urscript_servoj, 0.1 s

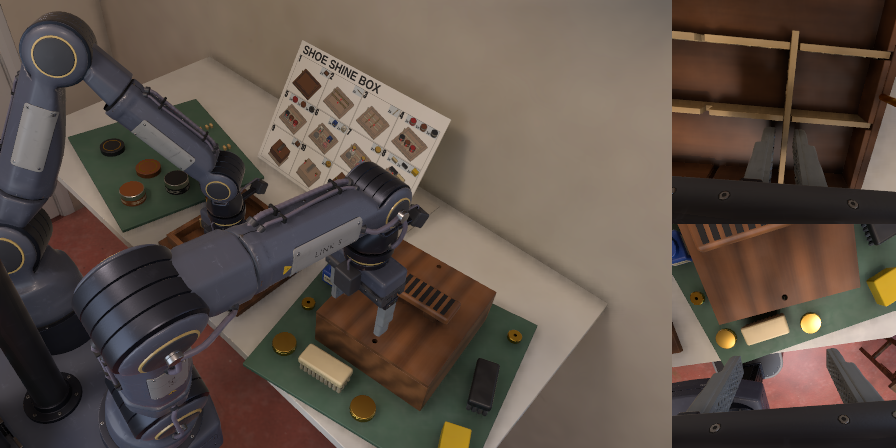R joints 10 -6 2 104 -20 81 1, 332 -334 1124, 0 0 -100, -10 -100 0, 80. L joints -36 37 -2 111 -22 45 51, 363 4 932, 1 0 -100, -4 -100 0, 17. Torso joints 530. Base. Camera -108 -627 1825, 55 44 -71, 66 -75 5
servoj([0.1664, -0.1080, 0.0425, 1.8082, -0.3450, 1.4070, 0.0256]) # right
rq_move(70) # right
servoj([-0.6325, 0.6497, -0.0268, 1.9435, -0.3903, 0.7869, 0.8833]) # left
rq_move(216) # left
set_torso([0.530])
set_base([0.000, 0.000, 0.0000])

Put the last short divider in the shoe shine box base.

servoj([-0.6334, 0.6400, -0.0244, 1.9409, -0.3869, 0.7991, 0.8805]) # left
